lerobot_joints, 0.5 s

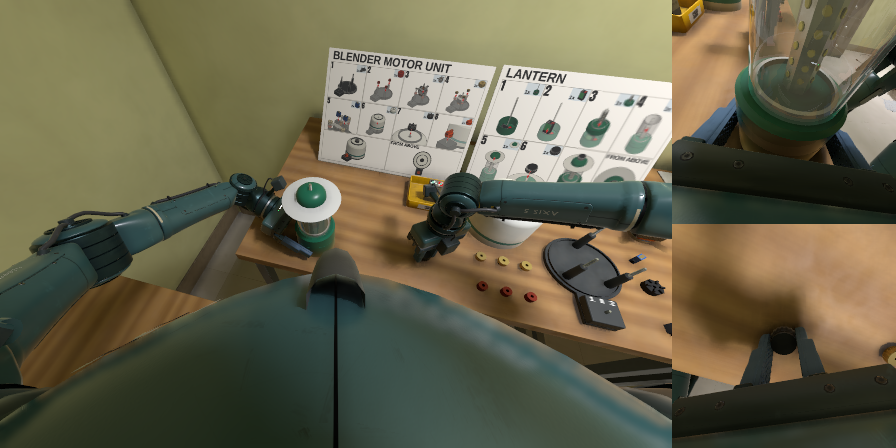R joints 71 50 -103 109 -111 69 -137, 390 -211 16, 0 0 -100, 35 -94 0, 28. L joints 51 27 -78 57 135 -75 71, 434 47 27, -38 -84 -38, -91 41 0, 91. Torso joints 415. Base. Head 0 55. Camera 101 0 552, 57 0 -82, 0 -100 0
{"right_j1.pos": 71.5, "right_j2.pos": 49.8, "right_j3.pos": -102.7, "right_j4.pos": 108.8, "right_j5.pos": -111.1, "right_j6.pos": 69.2, "right_j7.pos": -136.5, "right_grip.pos": 25, "left_j1.pos": 50.9, "left_j2.pos": 27.0, "left_j3.pos": -77.5, "left_j4.pos": 57.4, "left_j5.pos": 135.4, "left_j6.pos": -74.7, "left_j7.pos": 70.6, "left_grip.pos": 83, "t1.pos": 414.6, "forward.pos": 0.0, "left.pos": 0.0, "turn_left.pos": 0.0, "pan.pos": 0.0, "tilt.pos": 55.0}

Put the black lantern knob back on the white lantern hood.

{"right_j1.pos": 75.9, "right_j2.pos": 52.1, "right_j3.pos": -100.1, "right_j4.pos": 113.4, "right_j5.pos": -106.9, "right_j6.pos": 74.3, "right_j7.pos": -136.3, "right_grip.pos": 1, "left_j1.pos": 50.9, "left_j2.pos": 27.0, "left_j3.pos": -77.5, "left_j4.pos": 57.3, "left_j5.pos": 135.4, "left_j6.pos": -74.7, "left_j7.pos": 70.6, "left_grip.pos": 74, "t1.pos": 414.6, "forward.pos": 0.0, "left.pos": 0.0, "turn_left.pos": 0.0, "pan.pos": 0.0, "tilt.pos": 54.9}
